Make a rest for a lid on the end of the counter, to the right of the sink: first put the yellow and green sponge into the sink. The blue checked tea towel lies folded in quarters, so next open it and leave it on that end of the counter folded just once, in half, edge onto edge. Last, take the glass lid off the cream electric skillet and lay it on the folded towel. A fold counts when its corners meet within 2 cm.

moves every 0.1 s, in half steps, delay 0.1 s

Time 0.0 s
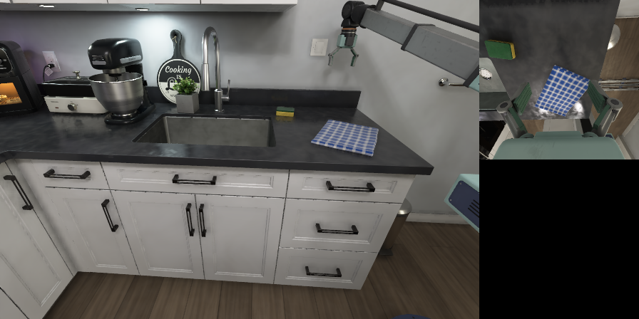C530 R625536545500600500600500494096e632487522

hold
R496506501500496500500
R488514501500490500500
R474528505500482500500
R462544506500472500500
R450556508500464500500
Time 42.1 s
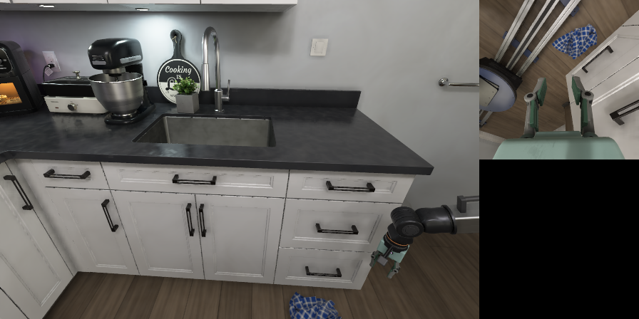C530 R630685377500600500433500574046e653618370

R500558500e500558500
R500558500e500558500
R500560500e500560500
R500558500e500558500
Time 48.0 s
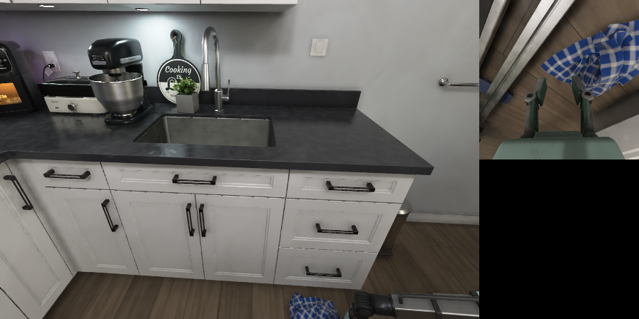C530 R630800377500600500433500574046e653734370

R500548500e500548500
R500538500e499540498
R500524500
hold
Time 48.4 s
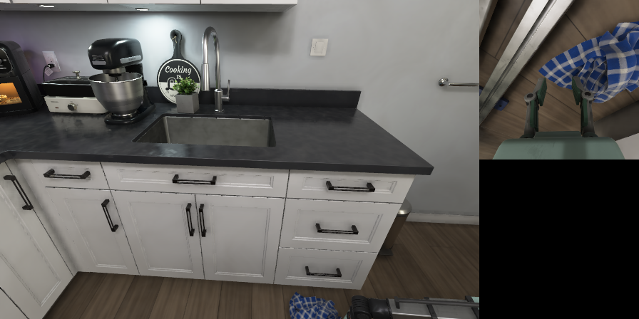C530 R630808377500600500433500574046e653742370

hold
hold
R504520499500502500500
R510540497
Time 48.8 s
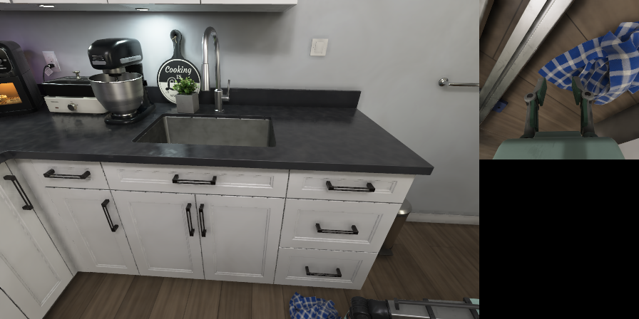C530 R630809377500600500433500574046e653744370

R515566496500504500500
R519580493500506500500
R515576494
R511564495
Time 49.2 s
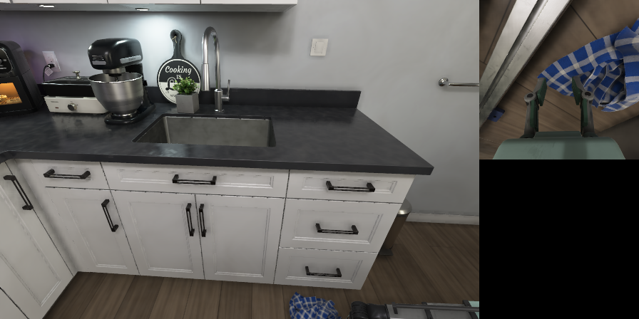C530 R632819376500600500435500576046e654751370

R506548498500502500500
R504538499
R500524500
hold
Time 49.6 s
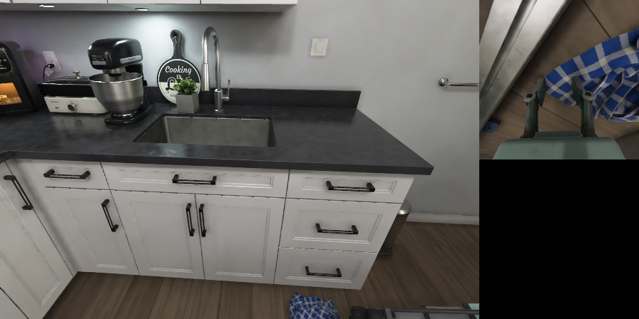C530 R633826376500600500436500577047e655758369

hold
R501514502
R501510502500500500490
R499508502500500500490
R497506503500500500490
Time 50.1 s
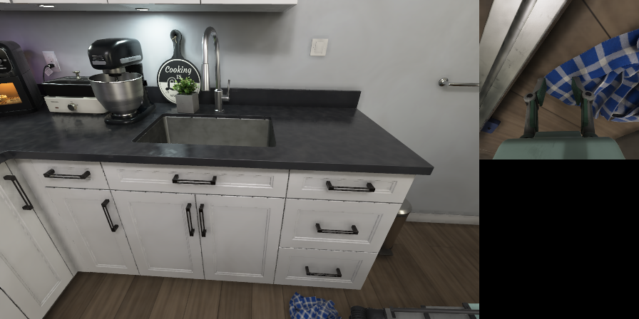C530 R633826376500600500436500577046e655758369

R497506505
R495508505500500500490
R496510507500500500490
R494510508500500500490
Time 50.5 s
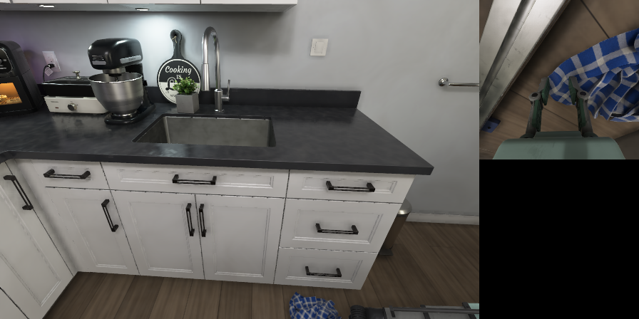C530 R633826376500600500436500577029e655758370

R494512508502500499490
R495508505502500499490
R494494508502500499491
R494474508500500500495
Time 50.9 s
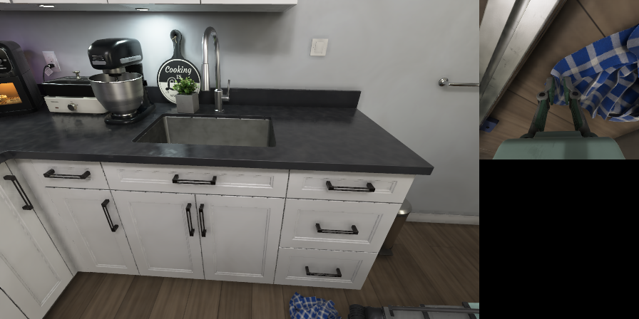C530 R633826377500600500436500577010e654758371

R491448511500500500495
R491426511
R491414511
R491408511
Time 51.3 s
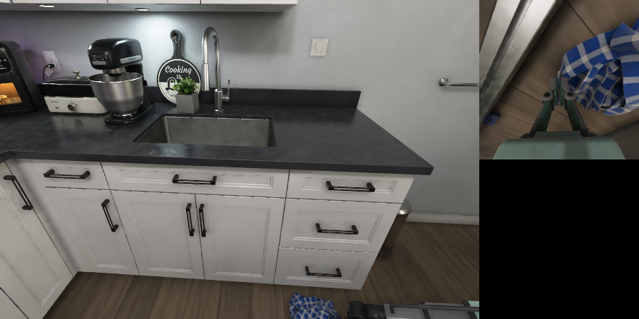C530 R631819378500600500436500577002e653752372

R491396511
R489382512
R486368510
R486362510
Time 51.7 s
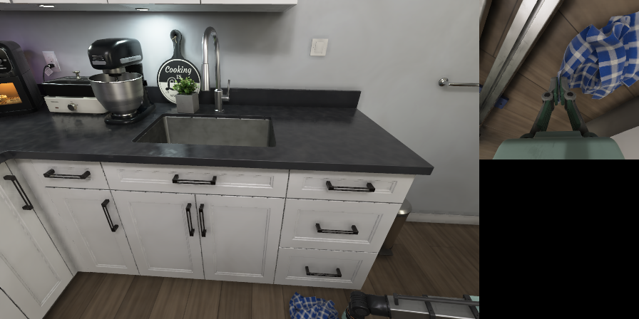C530 R630803380500600500436500577002e652738373

R486358510
R486356510
R486356510
R486356510
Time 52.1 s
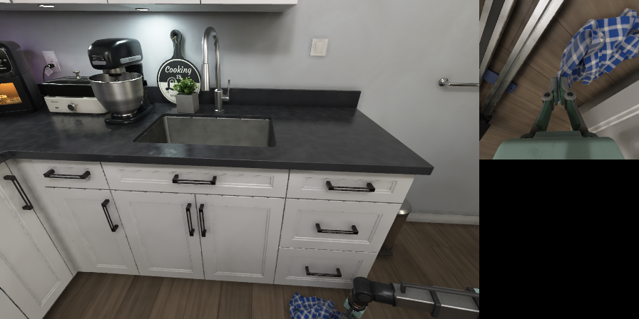C530 R627780382500600500436500577002e651719375

R486356510
R486356508
R486360508
R486368508
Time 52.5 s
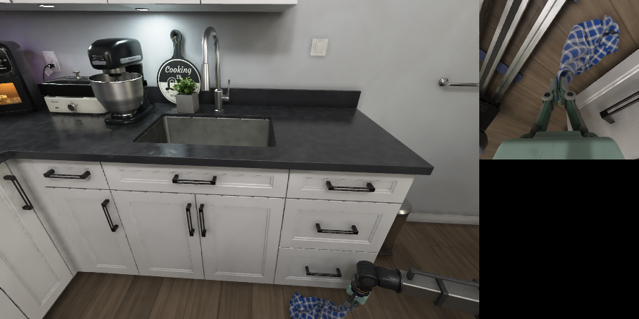C530 R625757384500600500436500577002e649699376

R488392508
R491418507
R495452504
hold
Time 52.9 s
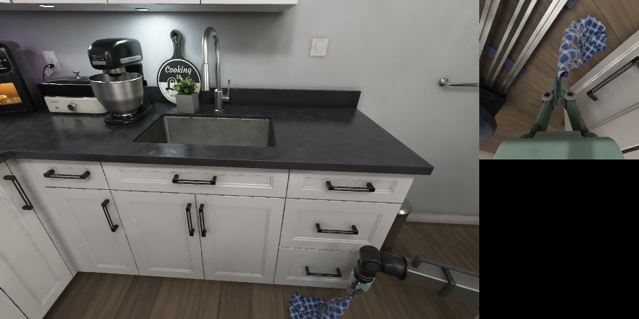C530 R623738385500600500436500577002e647683377

R498492501
hold
hold
hold
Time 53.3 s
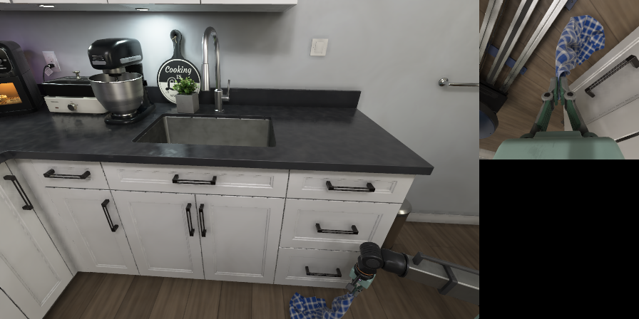C530 R623735385500600500436500577002e647680377

hold
hold
hold
hold
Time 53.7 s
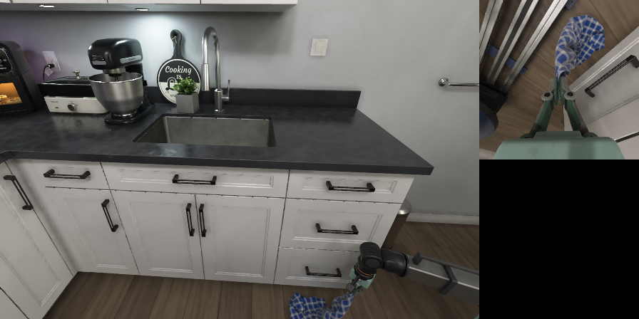C530 R623735385500600500436500577002e646680377

hold
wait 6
R500498500
R500492500
R500486500e502486499
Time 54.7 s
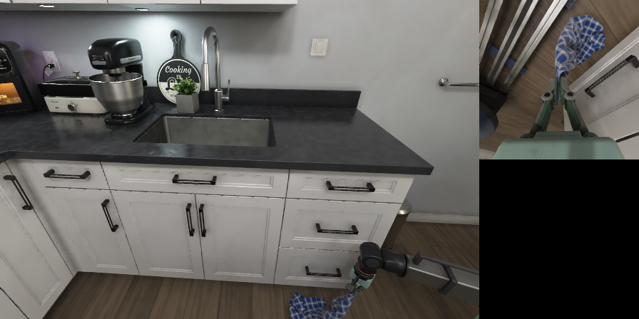C530 R623735385500600500436500577002e646680377

R500476500e500476500
R500468500e500468500
R500460500e502458499
R500452500e500452500
